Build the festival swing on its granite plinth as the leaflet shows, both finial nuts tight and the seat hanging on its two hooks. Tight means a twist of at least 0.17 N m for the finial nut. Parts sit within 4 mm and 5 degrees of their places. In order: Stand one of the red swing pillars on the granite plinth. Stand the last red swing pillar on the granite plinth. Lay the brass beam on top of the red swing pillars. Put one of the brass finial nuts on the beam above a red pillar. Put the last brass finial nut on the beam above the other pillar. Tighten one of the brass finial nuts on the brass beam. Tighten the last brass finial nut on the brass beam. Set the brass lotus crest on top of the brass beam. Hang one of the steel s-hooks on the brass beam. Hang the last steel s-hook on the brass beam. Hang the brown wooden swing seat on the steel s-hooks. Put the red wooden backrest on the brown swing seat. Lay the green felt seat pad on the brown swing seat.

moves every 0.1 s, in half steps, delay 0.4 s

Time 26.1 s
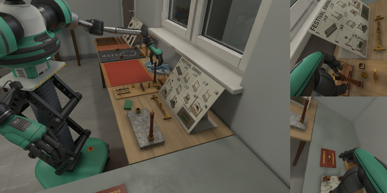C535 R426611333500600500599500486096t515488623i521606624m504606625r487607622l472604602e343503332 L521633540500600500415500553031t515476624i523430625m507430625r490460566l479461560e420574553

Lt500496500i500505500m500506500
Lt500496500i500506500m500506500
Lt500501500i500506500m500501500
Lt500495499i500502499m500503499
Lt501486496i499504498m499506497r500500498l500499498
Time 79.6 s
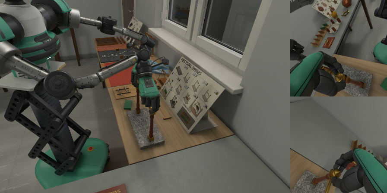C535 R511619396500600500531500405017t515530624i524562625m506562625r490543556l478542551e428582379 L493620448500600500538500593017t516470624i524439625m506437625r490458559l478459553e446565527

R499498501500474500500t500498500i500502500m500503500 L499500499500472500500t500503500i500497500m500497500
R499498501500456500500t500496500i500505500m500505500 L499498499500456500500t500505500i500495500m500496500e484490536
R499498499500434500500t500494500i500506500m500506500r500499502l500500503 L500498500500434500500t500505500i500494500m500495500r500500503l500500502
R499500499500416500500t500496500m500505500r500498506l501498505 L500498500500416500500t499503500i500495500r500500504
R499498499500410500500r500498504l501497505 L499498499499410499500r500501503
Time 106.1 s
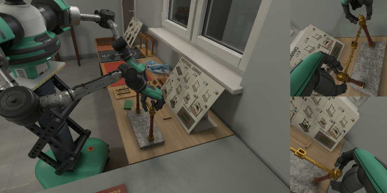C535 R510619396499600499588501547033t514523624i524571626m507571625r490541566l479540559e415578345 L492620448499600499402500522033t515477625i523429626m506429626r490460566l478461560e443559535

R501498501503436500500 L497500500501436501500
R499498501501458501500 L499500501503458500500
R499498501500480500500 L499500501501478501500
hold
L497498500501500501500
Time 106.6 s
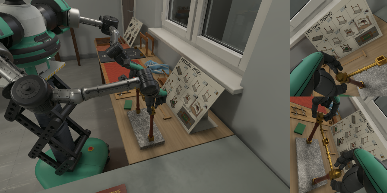C535 R511620395500600500530500595033t514523624i524571626m507571625r490541566l478540559e425572355 L493620447501600499416500446033t515477625i523429626m506429626r490460566l478461560e450564517

hold
hold
L500500500
R499500499
R500500497
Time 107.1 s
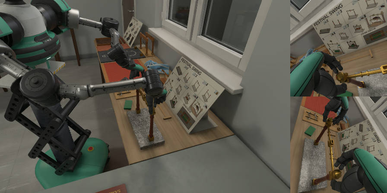C535 R511619395500600500521500598033t514523624i524571626m507571625r490541566l478540559e427571358 L492620447500600500421500439033t515477625i523429626m506429626r490460566l478461560e450564514

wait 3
R499500501t501504500i500495500m500495500 L500500500t500494500i500506500m500506500
R499500501500502500500t501505500i500494500 L500500500500502500500
R500500500500504500500i500494500m500495500 L500500500500504500500t500494499i500507499m500506499
R500500500500506500500t500504500i500495500m500495500 L500498500500506500500i500503499m500502499
R500498500500510500500t500504500i500497500 L500498500500510500500t501491498i500505499m500505498r500500499l501500499
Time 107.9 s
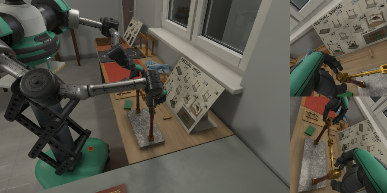C535 R511619395500600500521500598031t515524624i524570626m507570625r490541566l478540559e427571358 L493620447500600500421500439031t515476625i524431626m506430626r490460566l478461560e450564514

R500498500499516499500t500503499i500497499m500498499 L500498500500516500500t501485496i499508498m500507497r500500497l501500497
R499500499499532499500t501511497i499494498m499495497r500500497l501500498 L500498500500532500500
R499500499500550500500t502518494i498491497m499492496 L499498501500550500500i499508498m500506498r500500497l501500497
R497498500500572500500t502515495i498492497r500500497l501500497 L499498501499572499500m500506498r500500497l501500498e483478562
R499500501500588500500t502513497i499492498m500494498r500500497 L499498501499588499500t501486496m500507498l500500498
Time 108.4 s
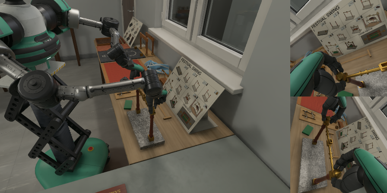C535 R511620395500600500529500596020t515529624i524563626m507564626r490541566l478540559e426572356 L493620447500600500416499446017t515469624i524437625m506437625r490460565l479461559e450564516

R497498503500596500500m500493498r500500497l501500498 L499498501500596500500t501485495i498508497r500500497l500500498
R497498503500598500500t503516495i499491497m500492497r500500497l500500498 L499498501500598500500t501483495i498509497m500508497l500500498e467476568
R500500503500598500500t503517494i498491497r500500497l500500498 L500500503499598501500t500484495r500499497l500499498
R501500501500596500500t503515495i498492497m500493497l500500498 L500498503499596501500t500485496m500507498l500499498
R501500501500588500500t502513496i498493498m500494498r500501497l500501498 L500500503497588500500t500486496i499508498m500506498r499499498e489470524
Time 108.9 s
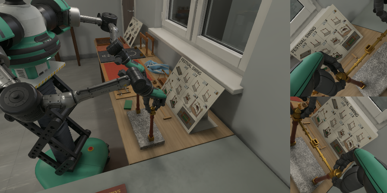C535 R511620395499600499577501563017t514531624i524562625m506563625r490540562l479540556e418576347 L493620447500600500400500501016t516469624i524438625m506438625r491460561l479461555e447560528

R500500500500580500500t502512497l500501498 L501500501497580500500t500487496i499507498r499499499l500499499
R500500500499576501500i499494498l500501498e529504547 L501498501499576501500t500489497i499506498m500504498l500499499
R500500500499576501500r499501499 L503498500499574501500t499491498i499505499m500504499r500498499
R500500500499578501500t502511497m500495498l500501499 L503500500499574501500t499493498i499504499m500503499l500499499
R499500501499582501500r499501499 L500500500499582501500
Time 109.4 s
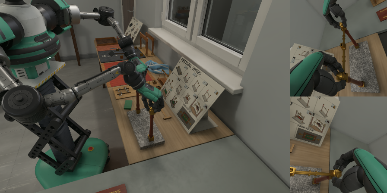C535 R511620395500600501597500476017t515530624i524562625m506563625r490541558l479540553e417581350 L493620448500600501441499581016t516469624i524438625m506438625r490459557l479459552e441553540

R500500503500588503500t502510497r500501499 L500500500499588501500t499494498m500502499
R500500503498576504500 L500500500499576501500i499504499r500500501l501501501
R497500503498558504500 L500500497500556500500
R496500501499534501500t502512496 L499498499500532500500t500491498i499505499m500504499
Rt502511497 L499498499500512500500t500490497i499506498
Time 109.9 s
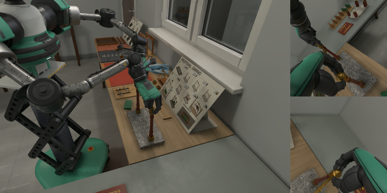C535 R511620395501600501556501417017t515530624i524561625m506562625r490542556l478542551e426581367 L493620448500600500511500599017t516470624i524437625m506438625r490457556l478458551e445557533

Rt502509498i499496499m500497499 Lt500491498i499505499r499499499l500499499
Rt502510498i498495499m500496499 Lt499492498m500503499
Lt499493499i499504499
Lt499494499
Rt501506499i500496499m500497499 Lt500496499i500502499m500501499
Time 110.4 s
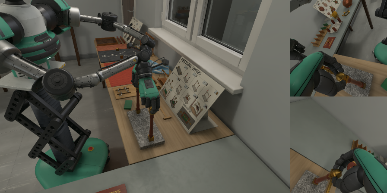C535 R511620396501600500531500405017t515530624i524561625m506562625r490543556l478542551e429579376 L493620447500600499537501593017t516470624i524438625m506438625r490458557l479459552e447559527

R500500500500496500500t500501500i500499500m500499500 L500500500500498500500t500499500i500501500m500501500
R500500500500492500500t500499500i500501500m500501500 L500500500500494500500t500500499i500499500m500499500
R500500500501490501500t500499500i500502500m500502500e498496486 L499500501501488501500t500501500i500498500m500498500
R500500500501482501500t500498500i500502500m500503500 L499500501500480500500t500502500i500498500m500498500
R500498500500464500500t500497500i500503500m500503500 L501500501500464500500t500503500i500497500m500497500e489486529
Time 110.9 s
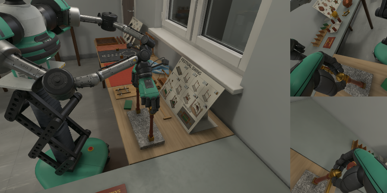C535 R511620396500600500532500405018t515530624i524562626m506563625r490543556l478542551e429579376 L493620447500600500537500593018t516470625i524437626m506437625r489457556l478458551e447559527

R499500499500446500500t500494500i500507500m500506500r500499502l500499502 L500500503501446499500t500506500i500493500m500493500r500502502l500501502
R499498499500430500500t500496500r500499504l500499503 L499498501501430499500t500504500m500494500r500502504
R499498499500420500500i500504500r500497505l501498506 L497498500500420500500t500503500i500496500r501503504l501502506
R499498499500418500500r500499506e465496429 L497500500499420501500r500501506l500501503
R499498499501422499500l500500503 L499498499499424499500
